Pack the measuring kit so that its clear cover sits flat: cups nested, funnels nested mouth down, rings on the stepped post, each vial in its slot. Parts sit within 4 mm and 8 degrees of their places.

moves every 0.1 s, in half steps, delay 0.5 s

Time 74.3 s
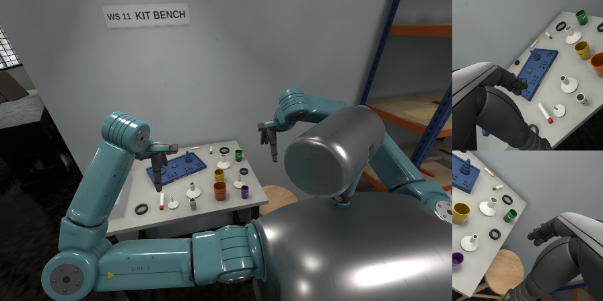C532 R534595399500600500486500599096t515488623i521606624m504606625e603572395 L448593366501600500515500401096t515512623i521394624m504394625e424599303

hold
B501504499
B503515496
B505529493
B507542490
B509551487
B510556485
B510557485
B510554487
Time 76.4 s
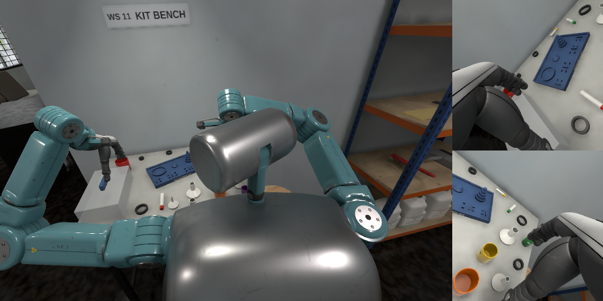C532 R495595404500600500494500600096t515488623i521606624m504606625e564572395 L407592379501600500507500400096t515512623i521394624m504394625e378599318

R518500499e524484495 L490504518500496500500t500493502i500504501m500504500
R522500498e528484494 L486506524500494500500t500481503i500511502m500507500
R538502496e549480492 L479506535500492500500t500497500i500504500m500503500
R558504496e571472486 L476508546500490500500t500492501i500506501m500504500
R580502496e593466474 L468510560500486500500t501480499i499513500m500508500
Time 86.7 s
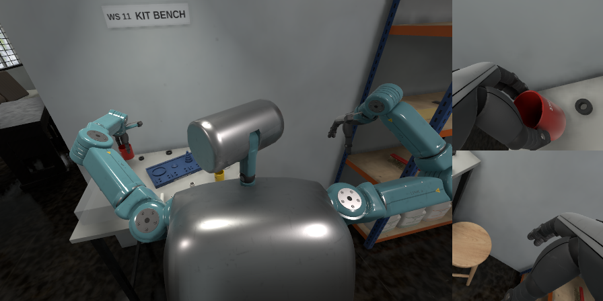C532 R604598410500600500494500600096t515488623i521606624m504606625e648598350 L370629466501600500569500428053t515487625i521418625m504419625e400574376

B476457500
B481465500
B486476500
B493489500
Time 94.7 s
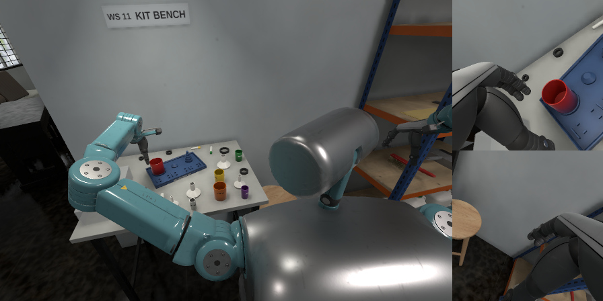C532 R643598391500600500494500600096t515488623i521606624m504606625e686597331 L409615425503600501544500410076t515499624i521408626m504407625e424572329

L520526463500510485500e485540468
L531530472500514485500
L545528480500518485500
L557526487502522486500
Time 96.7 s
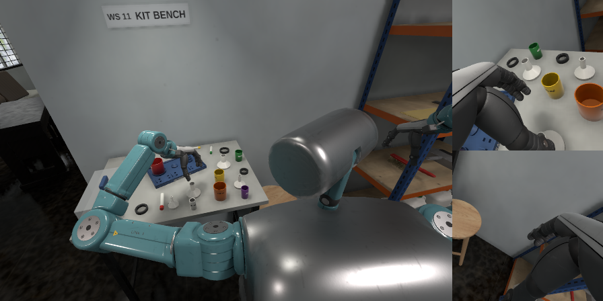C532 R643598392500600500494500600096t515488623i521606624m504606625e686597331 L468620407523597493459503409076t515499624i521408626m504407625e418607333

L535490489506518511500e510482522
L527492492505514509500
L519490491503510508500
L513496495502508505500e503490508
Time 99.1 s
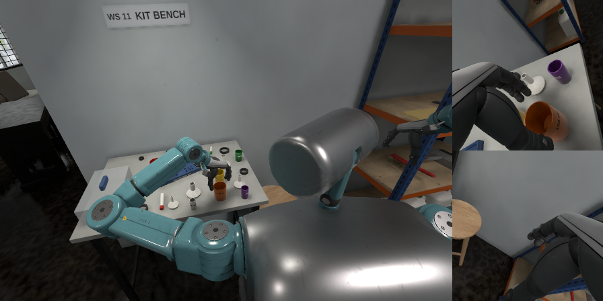C532 R643598392500600500494500600096t515488623i521606624m504606625e686597331 L489635401501600499428500431069t515495624i521411626m504411625e420607338

Lt500498500i500502500m500503500
Lt500495500i500504500m500505500
Li500504500m500505500
Lt500496500i500504500m500505500
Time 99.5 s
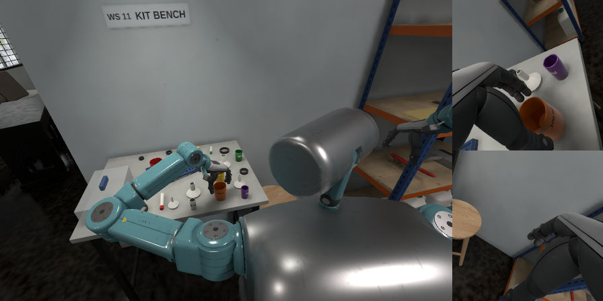C532 R643598392500600500494500600096t515488623i521606624m504606625e686597331 L489637401501600499428500431069t515495624i521411626m504411625e420608338

Lt500496500i500504500m500505500
Lt500496500i500504500m500505500
Lt500496500i500505500m500505500
Lt500496500i500505500m500505500
Lt500496500i500505500m500505500
Lt500501500i500505500m500501500
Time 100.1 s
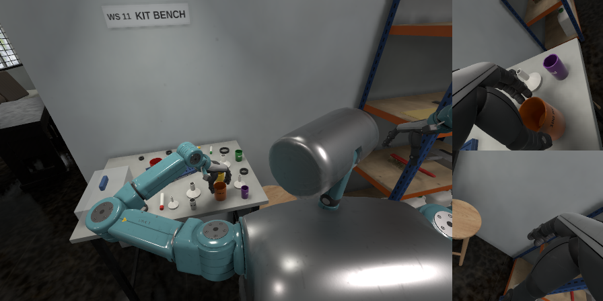C532 R643598392500600500494500600096t515488623i521606624m504606625e686597331 L489637401501600499428500431059t515490624i521416626m504417625e420608338

Lt500499500i500501500
Lt500495499i500502499m500502499
Lt500490499i500504499m500503499
hold
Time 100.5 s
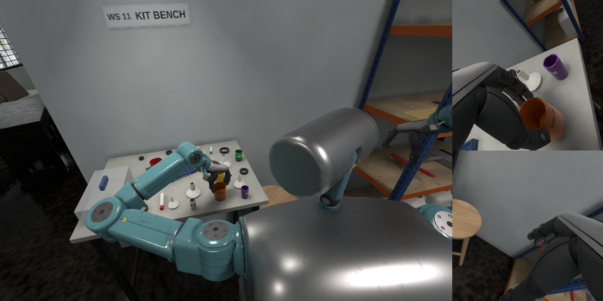C532 R643598392500600500494500600096t515488623i521606624m504606625e686597331 L489637401501600499428500431049t515486625i521422626m504423626e420608338

Li500505499m500504499
hold
L500490500
L498478499i500505500
L500464500
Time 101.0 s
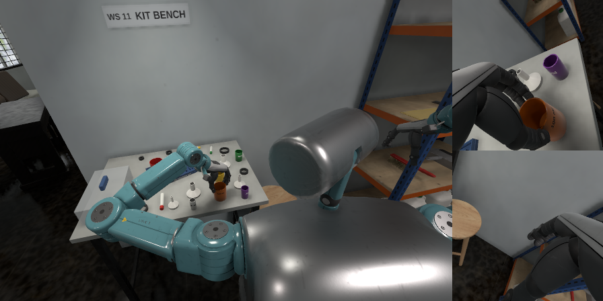C532 R643598392500600500494500600096t515488623i521606624m504606625e686597331 L489637401501600499428500431047t515486624i521423625m504424625e420608338

L499454502
L499446502
L499444497e504478512
L496442498500498500500
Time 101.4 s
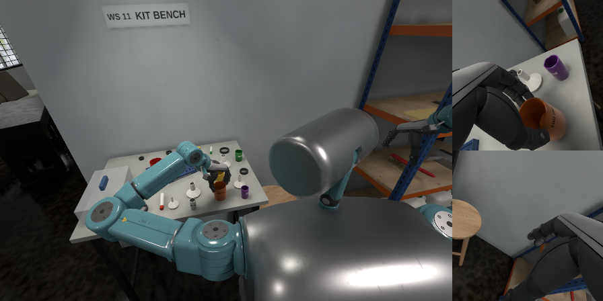C532 R643598392500600500494500600096t515488623i521606624m504606625e686597331 L489635401501600499428500431047t515486624i521424625m504424625e420607338

L490444504500494500500
L472454516500488500500
L452468528500480500500
L432484539499472502500
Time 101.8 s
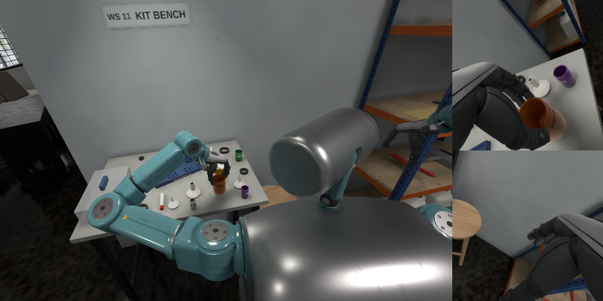C532 R643598392500600500494500600096t515488623i521606624m504606625e686598331 L488624401501600500428500431047t515486624i522424625m504424625e421604341

L421494545499466502500
L413498548500462500500
L410500549502462501500
L412500550501464503500
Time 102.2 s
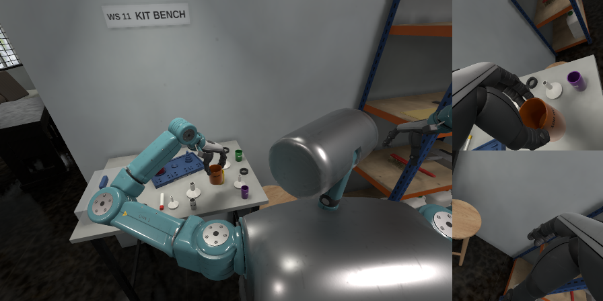C532 R643598392500600500494500600096t515488623i521606624m504606625e686598331 L483615404501600500434500425047t515486624i522424625m504424625e421601342

L413500553499464502500
L413500553499462502500e504492510
L414500551501462503500t501491499i499505499
L417498550502464501500
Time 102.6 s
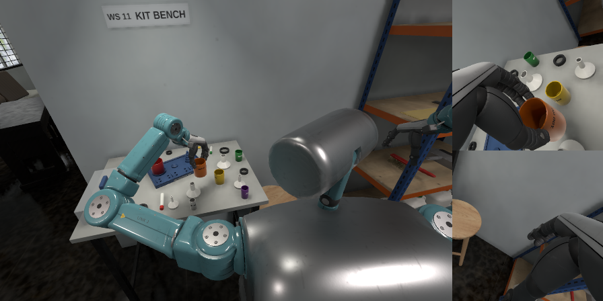C532 R643598392500600500494500600096t515488623i521606624m504606625e686598331 L464614414501600500456500410047t515486624i522424625m504424625e420601340

L417498548502464501500
L414498546501462503500
L412500546499462502500
L418502546499464502500
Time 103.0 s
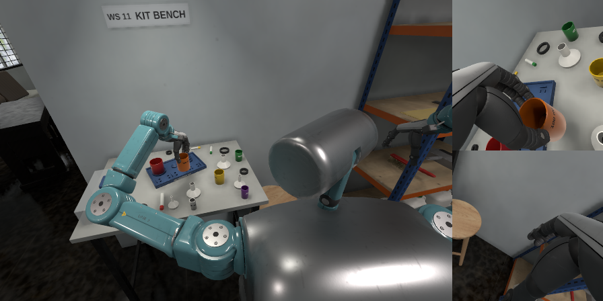C532 R643598392500600500494500600096t515488623i521606624m504606625e686598332 L446614425501600499482499402047t515486624i521424625m504424625e421600342

L426500547501468503500
L441502538501474503500
L454508528501480503500
L471514518501486503500
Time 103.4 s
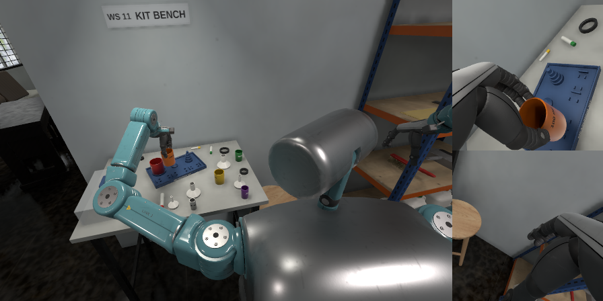C532 R643598392500600500494500600096t515488623i521606624m504606625e686598332 L427614435501600498510498400046t516486624i521424625m504424625e424599348

L485516509
L496510505502498501500
L499502502
hold
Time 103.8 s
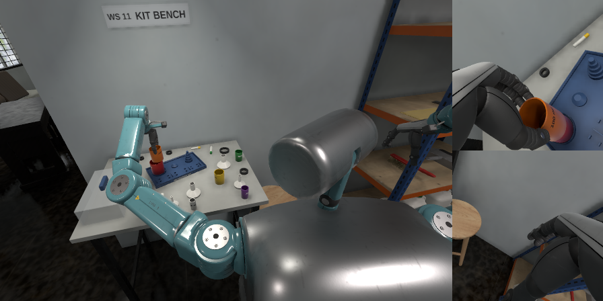C532 R643598392500600500494500600096t515488623i521606624m504606625e686598332 L414615443501600498529498404046t516486624i521424625m504424625e429597356

hold
L502502501
L501504503502500501500
L501504503
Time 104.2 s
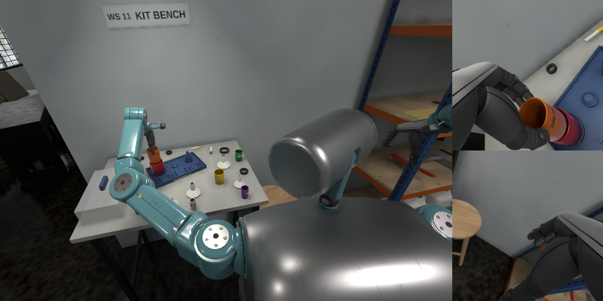C532 R643598392500600500494500600096t515488623i521606624m504606625e686598332 L412617444501600499532499405046t516486624i521424625m504424625e429597357

L501504503502500501500
L501502503
hold
hold
L500502500
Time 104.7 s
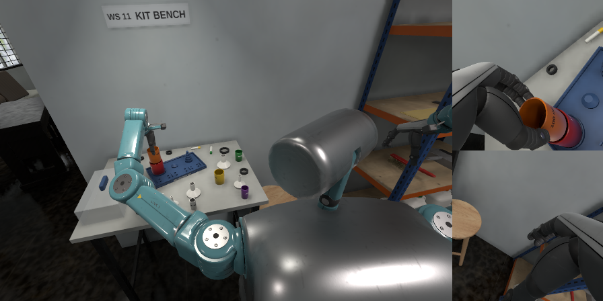C532 R643598392500600500494500600096t515488623i521606624m504606625e686598332 L412617445501600500532500405046t516486624i521424625m504424625e429598356

L498504499
L498508499
L500510500
L500512500
L501514498e495500491
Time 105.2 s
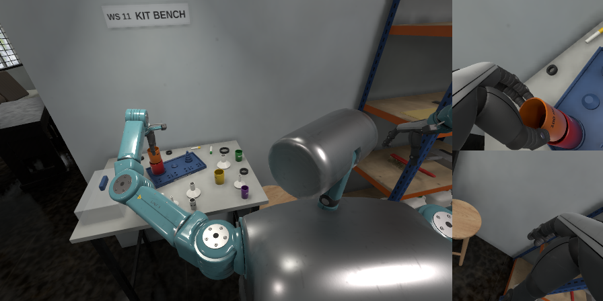C532 R643598392500600500494500600096t515488623i521606624m504606625e686598332 L412618445500600501532500405046t516486624i521424625m504424625e429598356

L501520498
L500522500
L499528502
L500528500
